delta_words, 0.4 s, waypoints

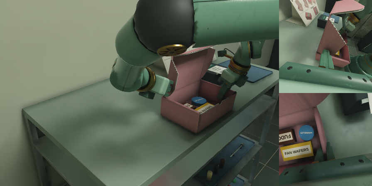R 313 430 829, -22 95 21, 72 1 70, 9. L 88 339 702, 56 50 66, 76 0 -64, 0. Base. Camera 1290, 0 45 89, 100 -1 0

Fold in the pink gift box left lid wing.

R left 1 tipright 1 close 8 L right 30 away 23 ccw 8 B500500500
